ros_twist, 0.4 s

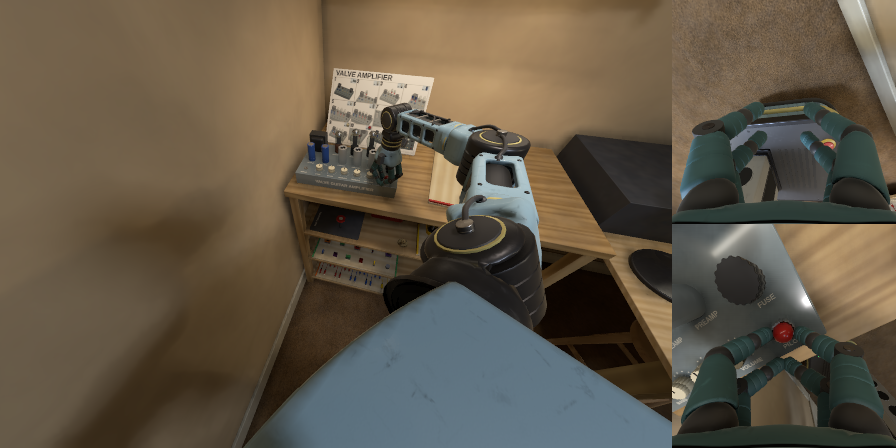R 408 -632 888, 0 0 -100, -100 4 0, 20, tips 18 -19 131, 19 17 131, -19 6 127, -19 -6 127. L 51 316 418, -10 0 -99, 98 -17 -10, 40, tips 19 28 131, 19 -28 131, -19 -28 131, -19 27 131. Base. Head -47 50. Camera 105 -58 1399, 44 -47 -77, -73 -68 0

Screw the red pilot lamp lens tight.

right_twist: {linear: {x: -0.023, y: -0.008, z: -0.001}, angular: {x: 0.01, y: 0.00, z: 1.44}}
right_gripper: {position: 0.031}
right_thumb: {thumb_x: 0.000, thumb_y: -0.039, thumb_z: 0.008}
right_index: {index_x: 0.000, index_y: 0.048, index_z: 0.013}
right_middle: {middle_x: 0.000, middle_y: 0.043, middle_z: 0.011}
right_ring: {ring_x: 0.000, ring_y: -0.043, ring_z: 0.012}
left_twist: {linear: {x: 0.000, y: 0.000, z: 0.000}, angular: {x: 0.00, y: 0.00, z: 0.00}}
left_gripper: {position: 0.040}
left_thumb: {thumb_x: 0.000, thumb_y: 0.000, thumb_z: 0.000}
left_index: {index_x: 0.000, index_y: 0.000, index_z: 0.000}
left_middle: {middle_x: 0.000, middle_y: 0.000, middle_z: 0.000}
left_ring: {ring_x: 0.000, ring_y: 0.000, ring_z: 0.000}
cmd_vel: {linear: {x: 0.000, y: 0.000}, angular: {z: 0.000}}
head: {pan: 0.00, tilt: 0.00}
